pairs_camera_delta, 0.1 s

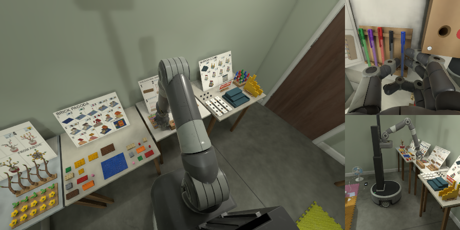R -95 66 1103, -13 43 90, 49 81 -32, 9, tips 0 -17 176, 30 14 177, 0 15 177, -30 -25 119. Base. Head -20 52. Camera 1716, 0 -62 -78

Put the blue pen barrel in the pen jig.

position x=+0 y=+1 z=+3 rotation rx=-1.8 ry=+0.8 rz=-0.7 grip=+3 thumb thumb_x=+0 thumb_y=+0 thumb_z=+0 index index_x=+0 index_y=+4 index_z=+2 middle middle_x=+0 middle_y=+3 middle_z=+1 ring ring_x=+0 ring_y=+0 ring_z=+0
